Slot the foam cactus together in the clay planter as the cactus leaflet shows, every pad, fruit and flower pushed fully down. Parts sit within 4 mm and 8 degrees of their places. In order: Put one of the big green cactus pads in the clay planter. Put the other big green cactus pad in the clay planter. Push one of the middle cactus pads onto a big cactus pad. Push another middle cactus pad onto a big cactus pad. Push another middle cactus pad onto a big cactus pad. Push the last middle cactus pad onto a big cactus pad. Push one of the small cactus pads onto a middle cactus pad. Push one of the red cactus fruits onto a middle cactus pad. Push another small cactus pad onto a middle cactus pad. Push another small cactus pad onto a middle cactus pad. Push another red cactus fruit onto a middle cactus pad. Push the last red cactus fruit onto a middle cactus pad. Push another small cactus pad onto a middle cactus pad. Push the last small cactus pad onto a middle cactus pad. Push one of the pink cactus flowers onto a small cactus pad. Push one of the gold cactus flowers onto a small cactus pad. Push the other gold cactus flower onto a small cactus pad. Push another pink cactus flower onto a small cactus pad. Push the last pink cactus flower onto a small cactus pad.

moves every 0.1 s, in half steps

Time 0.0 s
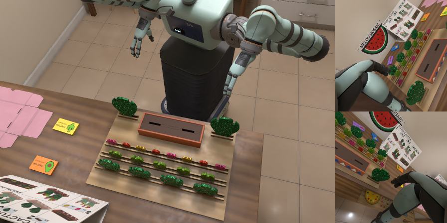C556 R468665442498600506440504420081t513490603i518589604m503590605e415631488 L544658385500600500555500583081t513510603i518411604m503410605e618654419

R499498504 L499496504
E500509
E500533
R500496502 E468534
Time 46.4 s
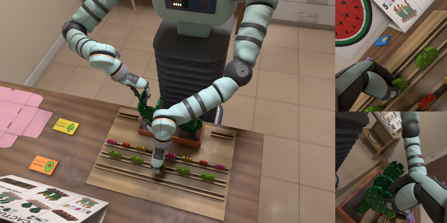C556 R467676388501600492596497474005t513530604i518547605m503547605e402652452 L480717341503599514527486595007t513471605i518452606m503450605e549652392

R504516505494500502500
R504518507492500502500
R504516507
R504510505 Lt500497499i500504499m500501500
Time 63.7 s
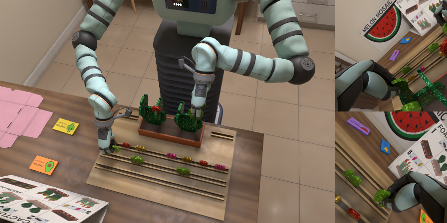C556 R437702354504599513472514405005t513530604i518547605m504548605e413652439 L514674370498600503517498599007t513471604i518452606m503451605e592645386

R527386521498500501500 L501490502t500503500i500497500m500497500
R539388528e480456489 L501472502i500495500m500497500e496492495
R550394537 L503456497502502499500t500502500
R564404548501500502500 L507464473512504497500
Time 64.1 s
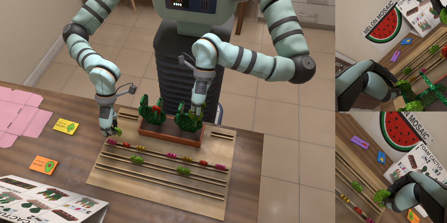C556 R446678360504599511472512405005t513530604i518547605m504548605e408643438 L514669369498600503517497598014t513474604i518448606m503448605e592642385

R574416556 L513486444525508493500t500502500i500498499m500498500
R582432562500498500500 L516528427535512490500t500504500i499497499m500497500
R589448564t500502500m500498499 L517572422538512487500e477532507
R592464567500500500500 L515594429530508489500i500498500e470546513
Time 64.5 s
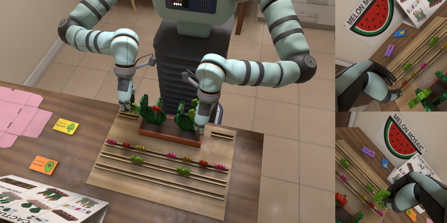C556 R463663372503599510473510404005t513530604i518547605m504548605e409636433 L517676355507596528523471593019t513477604i518445605m503445605e590643384

R588478566 L514602440519506494500
R577494559 L512606455
R562506549 L510604468
R541514534 L507592479
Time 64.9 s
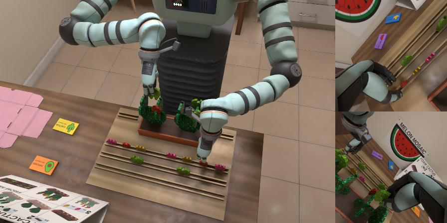C556 R480662385503600509473509404005t513530604i518547605m504547605e415629426 L520699344510592537525462589021t513478604i518444605m503444605e584652388

R520518519 L504578491
R509512508 L501558498
L501538502
L499520502
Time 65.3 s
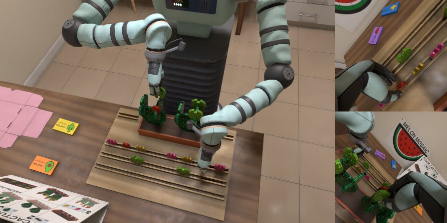C556 R483665387503599510473510404005t513530604i518547605m504547605e417631425 L520712342510593536525462589021t513478604i518444605m503444605e582657391

hold
hold
L501496504500500500500
hold
R499498502 L501498502
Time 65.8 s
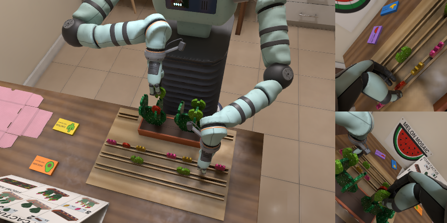C556 R483665387503599510473510404005t513530604i518547605m504547605e417631425 L520713342510593536525463589021t513478604i518444605m503444605e582658391

R497502503505498494500 L501504502
R496508501510498491500 L501510504
R498512501507500494500 L499514504
R501514504e502526508 L499516502t500497500i500501500m500502500
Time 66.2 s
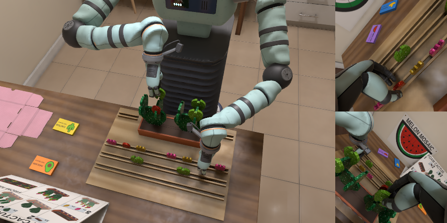C556 R482667387507599515474516405005t513530604i518547605m504547605e415634426 L520716342510593536525463589021t513478604i518444605m503444605e581659392

R501514504 L501512502t500495500i500503500m500504500
R501514504 L501504502
R501512504 L501500502t500496500i500503500m500504500
R501510504 L501500502t500496500i500503500m500504500
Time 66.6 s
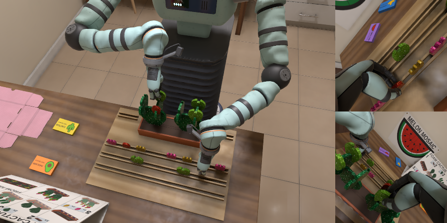C556 R482671387507599515474516405005t513530604i518547605m504547605e416638428 L520718342510593536525463589013t513473604i518447605m503448605e581659392

R501512504 Lt500496500i500503500m500504500
R501512502500498500500 Li500504500
R501510502 Lt500499500i500499500m500499500
R499506502 Lt500497499i499500500m500500499
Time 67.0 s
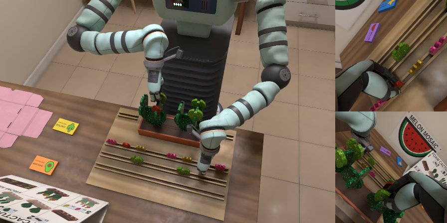C556 R483674387507599515475516405005t513530604i518547605m504547605e416640429 L520718342510593536525463589008t513471605i518450605m503451605e581659392

R499502502
Lt500496499i500502500m500502500
Lm500503500
hold
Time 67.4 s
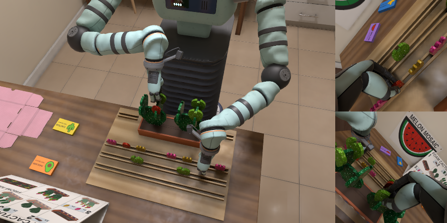C556 R482674387507599515475516405005t513530604i518547605m504547605e416641429 L520718342510593536525463589006t513469604i517450605m503450605e581659392

Ri500499500 L501494502
Rt500501500m500499500 L501480504
R501494504t500499500i500501500m500501500 L501462504i500502499
Rt500498500i500501500m500502500 L499442504498500501500
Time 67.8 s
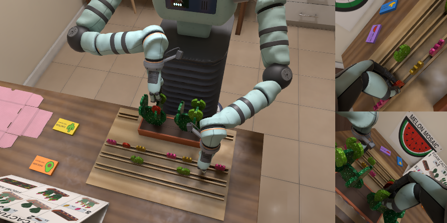C556 R482674387507599515475516405005t513529604i518547605m504547605e416640429 L520716342510593536525463589006t513469604i518450605m503451605e582658392

Rt500498500i500502500m500503500 L497428505496500501500
R501496502t500497500i500503500m500503500 L497414511496502501500
R501492502i500505500m500504500 L494404516496502501500
R498474501 L490402524494500502500
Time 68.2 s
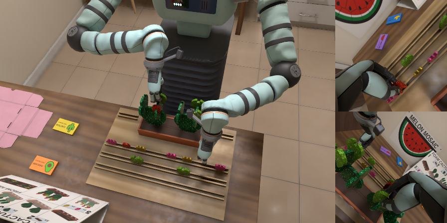C556 R483673387507599515475516405012t512526604i518551605m504551605e416640429 L519697344509594532526467591005t513469604i518451605m503452605e586653389

R493458496 L488400531492502502500
R470466482504500499500m500501500 L486402537492502502500
R441486463506500498500t500497500i500502500m500503500e476510524 L481406543492502502500
R421510450508500500500i500503500m500503500 L477410548492502502500
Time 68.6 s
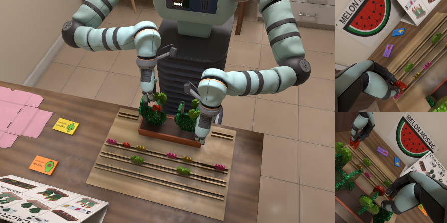C556 R476668382508598517475519405016t512525604i518554605m504554605e413637430 L516676351507597525528474592005t513469604i518451605m503452605e589645385

R411532443508502500500 L474414555494500502500
R413548444510502499500 L472420562494500502500
R421564450510500499500 L470428569492502502500
R433580457510500499500 L466440578492502502500
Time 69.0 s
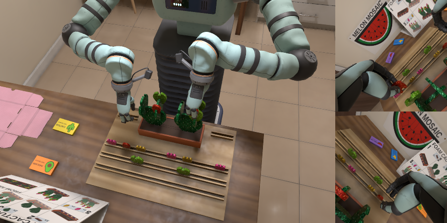C556 R457678370509596526475528407021t512523604i518556605m504556605e410643436 L510659364506598518529481594005t513469604i518451605m503452605e586632380

R446590464508500500500 L464458583494502502500e460452483
R459598474508500500500 L468494576496502501500e460480491
R472600483508502500500 L473526564496500501500e464508498
R485586490504502501500 L483542542496500501500
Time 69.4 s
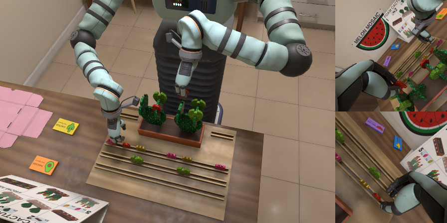C556 R447700364511593534475536410021t512523604i518556605m504556605e415651437 L503657380505599513530486594005t513469604i518451605m503452605e579626378

R495572497502500501500 L492546521
R502554499 L499538511
R502536501 L502526506
R501516502 L501512504
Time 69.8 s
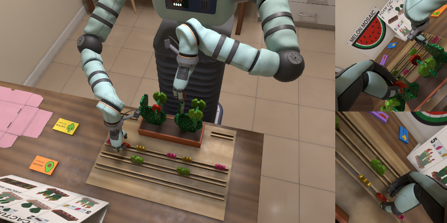C556 R446712363510593536475538411021t512523604i518556605m504556605e418656437 L502666383505599512530487594005t513469604i518451605m503452605e577633379

R502502501500500500500 L501502502498500501500
R502498501 L501498502
hold
Lm500502499
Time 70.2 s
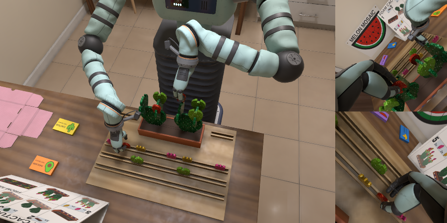C556 R446713363510593536475538411021t512523604i518556605m504556605e419656437 L502667383504599512530487595005t513469604i518451605m503452605e578634379

hold
hold
R502496501 L502496501
hold
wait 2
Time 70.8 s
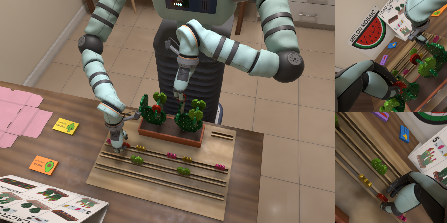C556 R446713363510593536475538411021t512523604i518556605m504556605e419656437 L502667383504599512530487595005t513469604i518451605m503452605e578634379

R501504504 L501500504498508499500
R501512504 L502502508495516497500
R501516502 L502502508496516499500
R501514502t500503500i500497500m500498500 L502506506498512499500e505526509
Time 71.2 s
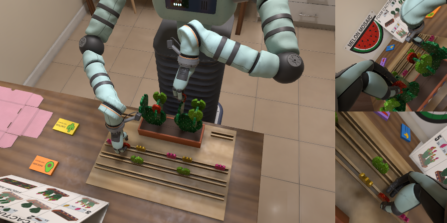C556 R446716363510593536475538411021t512523604i518556605m504556605e420657437 L502668383506599509538489592005t513469604i518451605m503452605e579636380

R501508502t500505500i500495500m500496500 L501510504498506499500
R501504502i500495500m500496500 L501514504
R501502502t500505500i500494500m500496500 L501514504
R501502502t500504500m500496500 L501514502
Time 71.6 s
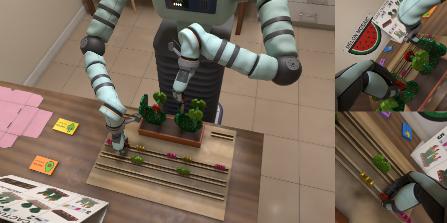C556 R446718363510593536475538411011t512528604i518551606m504552605e421657437 L502671384507599508541490591005t513469604i518451605m503452605e579640382

Rt501502499i500498499m500499500 L502512501
Rt501504499i500497499m500499500 L502510501
L502510506496498501500
L502510508492496502500
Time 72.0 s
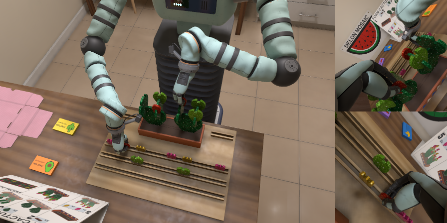C556 R446719363510593536475538411007t513530604i518549605m504550605e421658437 L502674384507600507540491591005t513469604i518451605m503452605e579643383

Rt500503499i500497499 L502508508492496502500
L502504508
Rm500499499 L502500506498498501500
hold
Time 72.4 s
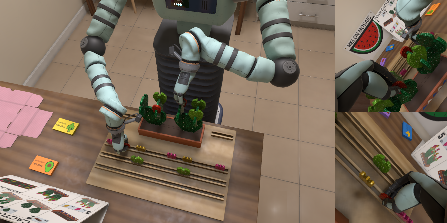C556 R446719363510593536475537411006t513530604i518548605m504550605e421658437 L503676385506600503538495592005t513469604i518451605m503452605e579644383

hold
R501480502 Lt501498500
R501462502 L501496502t500499500i500501500m500501500
R501446504498500501500 L501494504t500501500i500499500m500499500
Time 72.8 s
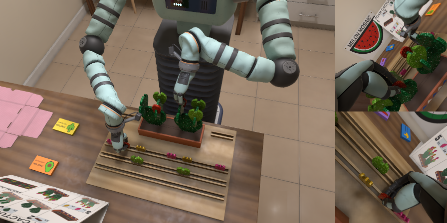C556 R446715363510593536475537411006t513531604i518548605m504549604e419656437 L502676385506600503538495592005t514469605i518451605m503453605e579644383

R504434505496500501500 Lm500498500
R504422507494500502500 L502496506t500502500i500498500m500498500
R507412510492500502500 L503492503t500503500i500497500m500497500
R511406516492500502500 L501480498t500504500i500497500m500497500
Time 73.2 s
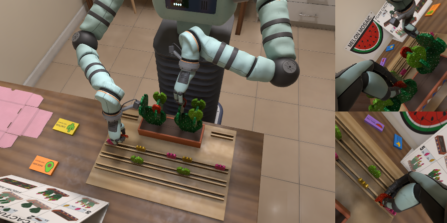C556 R447699364509595531474532409005t513531604i518548605m504549604e414652438 L503675385506600503538495592009t513471605i518449605m503450605e579643383

R514404519490500503500m500499500 L501470487502498499500m500497500
R518408526490500503500 L500478456508496500500
R525410535490500503500 L499494423514494498500t499503500i500498500m500497500e509506504
R533416541490500503500 L499508402518490497500t499504500i500497500m500496500e502514506
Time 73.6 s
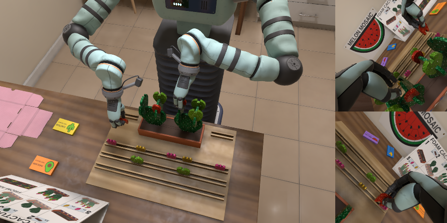C556 R451679369507597523473524407005t513531604i518548605m504549605e408644439 L502671375507599509535489593015t513474604i518447605m503447605e580641382

R537424548490500503500 L498520392520488498500e490512503
R543434556490500503500 L498532392518488499500t500502500e480512504
R547446563492500502500 L499542396514490498500i500499501e470514504
R548466565494500502500 L500556406
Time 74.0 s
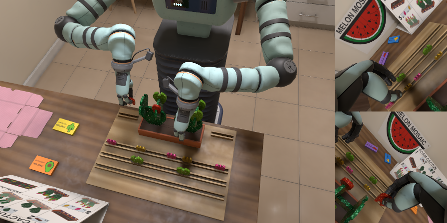C556 R460664381504599514473515405005t513531604i518548605m504549605e404636438 L502678352508596525527474593021t513478604i518444605m503444605e576643383

R544484560496500501500 L499570419500498500500
R537498550496500501500 L500580435
R530510539 L501586452
R519516524500500500500 L500580473
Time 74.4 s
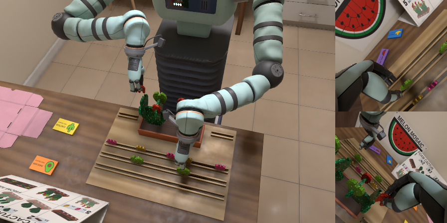C556 R468664392503599510473511404005t513531604i518548605m504549605e404632436 L501696337508596527526472592022t513478604i518443606m503444605e568648385

R507516510 L501568487
R504510505e503518503 L501550496
Re502514501 L501534502
L501516504
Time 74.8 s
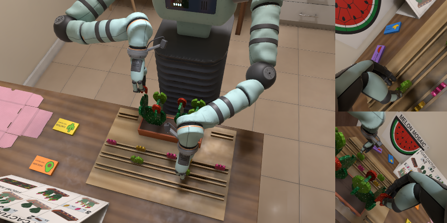C556 R469667393503599510473511404005t513531604i518548605m504549605e405635436 L501707334508596526526473593021t513478604i518443606m503444605e565652387

hold
L501498502
hold
R501498504498500501500 L501498502
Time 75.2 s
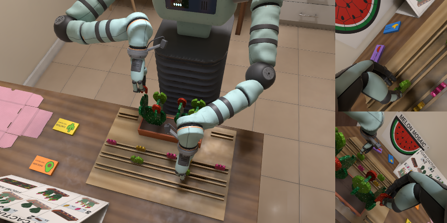C556 R469667393503599510473511404005t513531604i518548605m504549605e405635436 L501709334508596526526473593021t513478604i518443606m503444605e565652387

R501498504493504504500 L501508502
R504500505488508508500 L501518504
R504504505486508508500 L503524503
R504506505487506506500 L502524501t500497500i500504500m500502500
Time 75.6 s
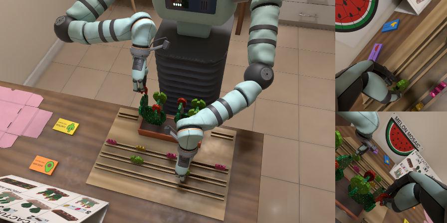C556 R469668393499600502468502405005t513531604i518548605m504549605e406635435 L501713335508596526526473593021t513478604i518443606m503444605e564653388

R503510503 L501518502t500495500i500506500m500505500
R503514503 L501510502t500495500i500507499
R501514504 L501504502498500501500t500495500i500506499m500505500
R501514502 L501500502t500496500m500505500
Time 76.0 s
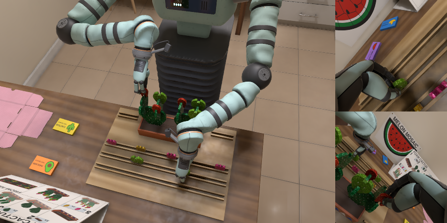C556 R469671393498600500467499406005t513531604i518548605m504549605e406637436 L501716334507596525526474593010t513473604i518451605m503449605e563654389

R501512502 Lt500498499m500501500
R502510501 L503498503t500497499i500503500m501500500
R504508505496502501500 Lt500496499m500500499
R503508510492502502500
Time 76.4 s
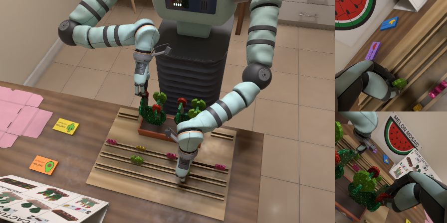C556 R469674393498600499466498406005t513531604i518548605m504549605e407640437 L501717335507597525526474593007t513471604i518452605m504450605e564654389

R502508508492500502500 Lm500501500
R502506506 Li499503499
hold
Lm500501500
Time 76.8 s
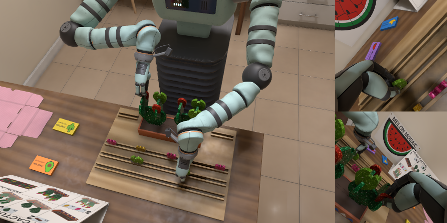C556 R469676394497600495467495406005t513531604i518548605m504549605e407642438 L501717335507597525526474593005t513470604i517453605m503451605e564654389

hold
hold
Rt500501500i500499500 L501484502
R503494503499500502500t500501500i500499500 L501470502
Rt500499500i500501500m500501500 L501458504
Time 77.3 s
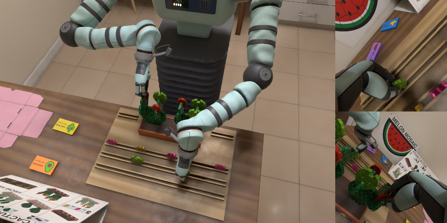C556 R469676394496600495467494406006t513530604i518548605m504549605e407642438 L501714334507597525526474593005t513470604i517453605m503451605e564654388

R504496505500500500500t500498500i500502500m500502500 L502450506499502502500
Rt500497500i500503500m500503500 L501440512496502501500
R501492504 L500432521496500501500
R499476502t500498500i500503500m500502500 L500428529494500502500e528482490
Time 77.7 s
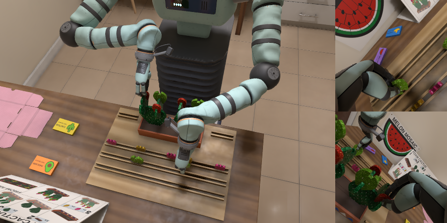C556 R469675395496600495467494406011t512528604i518550605m504552605e407642438 L501702337506597522527477594005t512470604i517453605m503451605e569652387

R491464496t500498500i500503500 L500426537492502502500
R466476476504500499500 L500428544492502502500
R443500454506498498500t500496500i500504500m500503500 L499430548494502502500
R434520436505498496500 L496432551494502502500
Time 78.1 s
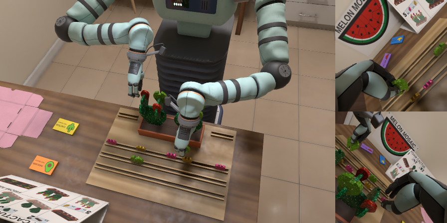C556 R462671389497600498467497406015t512525604i518554605m504553605e403638441 L501686346504599516529484594005t512470604i517453605m503451605e576649385

R436536423507498496500 L497436553492502502500
R454548411509496495500 L498438557492502502500
R477554405507496496500 L498442559494500502500
R498558405507496496500 L498446559494500502500
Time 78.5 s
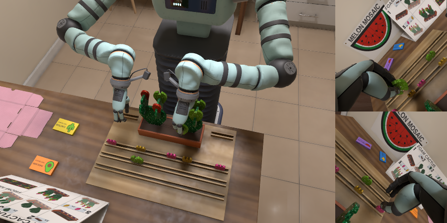C556 R452682370501600506469505405020t512523604i518556605m504555605e404642441 L500673357503600509530491595005t512470604i517453605m503451605e578645384

R514564411507496496500 L498450559494502502500
R526566418505498496500 L500460556496502501500
R529568429503498497500 L500468550498502501500
R525564451504498499500 L498478544498500501500
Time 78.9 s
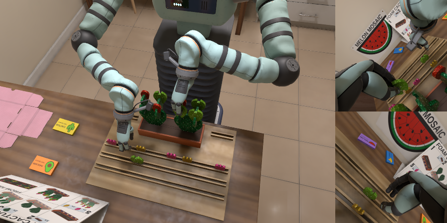C556 R456697351504599513472513405020t512523604i518556605m504556605e419647431 L500664369501600505531495595005t512470604i517453605m503451605e578640382

R518558470502498499500 L498488538
R512546484 L498502523500500500500
R507532496 L499508511
R502516501 L499506504
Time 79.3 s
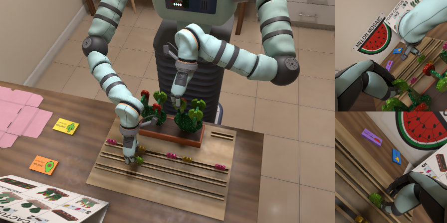C556 R458708347504599514472515405020t512523604i518556605m504556605e427651428 L499665374501600504531496595005t512470604i517453605m503451605e577639381

hold
hold
hold
R501508502 L501502504501492502500
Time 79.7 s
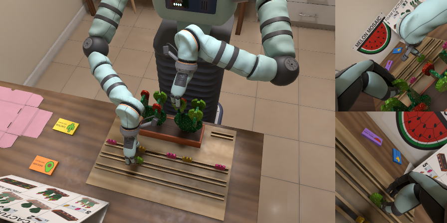C556 R459709347504599513472514405020t512523604i518556605m504556605e427651428 L499665374501600504530496595005t512470604i517453605m503451605e577640381

R501520502499498498500 L499506504501484502500
R501524504 L499510502501488502500
R499524502500500500500t500502500i500498500m500499500 L501514502
R501516502t500504500i500496500m500496500 L501514502
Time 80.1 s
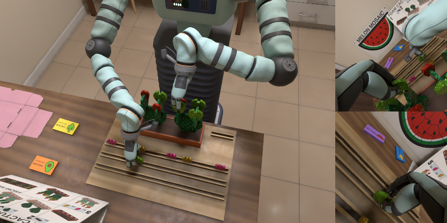C556 R458715347504599514473514405019t512524604i518555605m504555605e428653428 L499668374499600505523496597005t512470604i517453605m503451605e576641382

R502510501 L501514502e500520508
R502504501t500503500i500496500m500496500 L501512502e500520508
R501500502t500503500i500496500m500496500 L501510502
Ri500496500 L501510502500496500500
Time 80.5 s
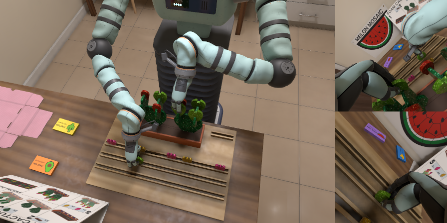C556 R459716347504599514473514405010t512528604i518550605m504550605e429654428 L499672374499600505523496597005t512470604i517453605m503451605e577644383

R499498504t500503500m500497500 L501512502500494500500
Rt501500500i499499500m500501500 L501510502
Rt501503499i499498499m500499500 L501506502500498500500
hold
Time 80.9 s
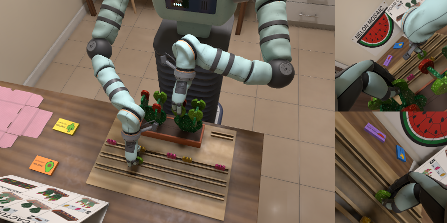C556 R458717347504599514473514405007t513529604i517548605m504549605e429654428 L499674374499600505520496598005t512470604i517453605m503451605e576645384

hold
Rt500502500i500498500
hold
R501494502
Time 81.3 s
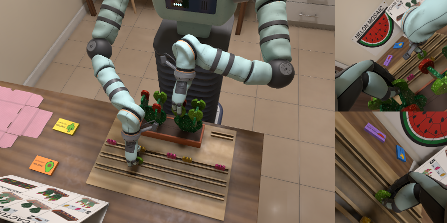C556 R459717347504599514473514405006t513530604i517548605m504548605e429654428 L499674374499600505520496598005t512470604i517453605m503451605e576646384

R501484502 Lt500499500i500501500
R501472502t500503499i500498499m500499500 L501496502t500501500i500499500m500499500
R501458504 Lt500502500i500499500m500498500
R502448506498500501500 Lt500502500i500498500m500497500
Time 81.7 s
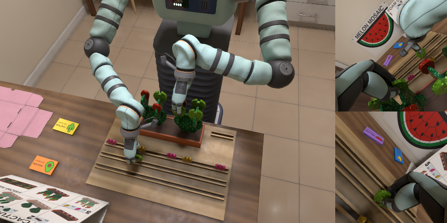C556 R458710347504599513473514405005t513530604i517547605m504548605e427652428 L499674374499600505520495598008t512471604i517452605m503450605e576645384

R503440512 L501494504t500503500i500497500m500497500
R506434519496500501500 L501490504i500495500m500497500
R506430527494500502500e467478508 L501474504t500502500
R506426536494500502500 L504456501
